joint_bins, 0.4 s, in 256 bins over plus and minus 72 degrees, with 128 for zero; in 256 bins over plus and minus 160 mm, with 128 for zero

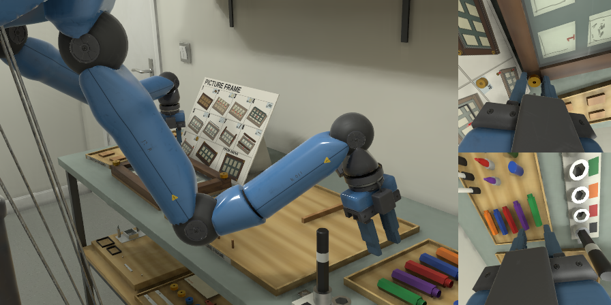R joints 43 19 106 0 -109 61, 445 -551 974, 21 -19 -96, -95 21 -25, 38. L joints 20 50 41 0 -91 -145, 663 426 906, 0 0 -100, -82 58 0, 32. Torso joints 703. Base. Camera -360 -1065 1470, 62 72 -31, 75 -66 -5

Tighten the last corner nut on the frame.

128 128 128 128 128 128 102 128 128 128 128 128 202 88 128 128 128 128
